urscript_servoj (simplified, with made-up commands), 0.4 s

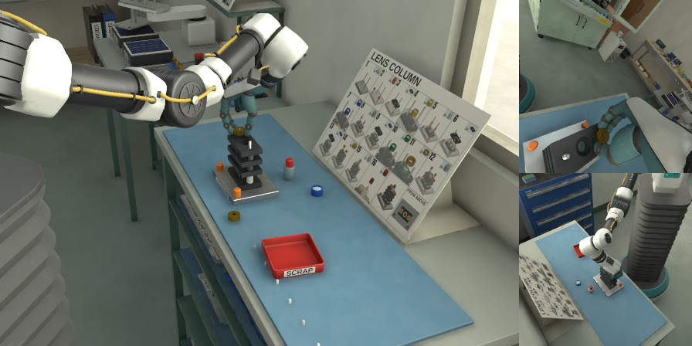R joints 57 17 45 47 -102 -83, 588 -299 1010, 0 0 -100, 19 98 0, 21, tips 15 28 125, 24 64 125, 6 64 126, -10 43 56, -22 42 51. Torso joints 459. Base. Camera -526 -709 1593, 82 27 -51, 31 -95 1
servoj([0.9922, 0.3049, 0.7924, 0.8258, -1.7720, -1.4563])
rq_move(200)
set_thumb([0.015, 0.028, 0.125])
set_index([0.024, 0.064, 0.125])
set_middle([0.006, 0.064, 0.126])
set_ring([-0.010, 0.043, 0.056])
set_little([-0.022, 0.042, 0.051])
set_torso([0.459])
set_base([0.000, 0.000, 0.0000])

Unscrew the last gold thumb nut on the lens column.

servoj([0.7174, 0.3342, 1.2736, 0.7847, -1.5926, -0.8379])
rq_move(158)
set_thumb([0.015, 0.021, 0.125])
set_index([0.024, 0.072, 0.125])
set_middle([0.006, 0.072, 0.126])
set_ring([-0.010, 0.042, 0.059])
set_little([-0.022, 0.041, 0.054])
